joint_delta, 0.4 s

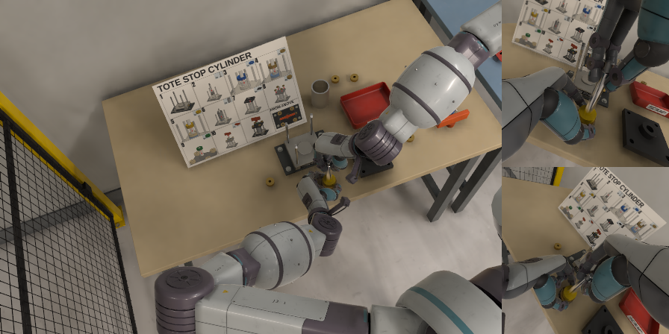R joints 127 26 -117 125 46 -65 98, 595 63 138, -2 1 -100, 96 29 -1, 0, tips 17 49 151, 36 69 155, 8 60 151. L joints -67 130 45 127 -18 -51 172, 596 69 36, 22 -71 -66, -95 -30 0, 22, tips 21 -28 153, 22 -85 155, 9 -56 79. Torso joints 451. Base. Camera 121 444 1350, 44 -14 -89, -52 -85 -12

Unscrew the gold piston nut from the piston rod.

R455387553430648185892500t507518493i496487495m500496498 L495509503508522462500486t501477494i503523494m500501501 T503 B500500500
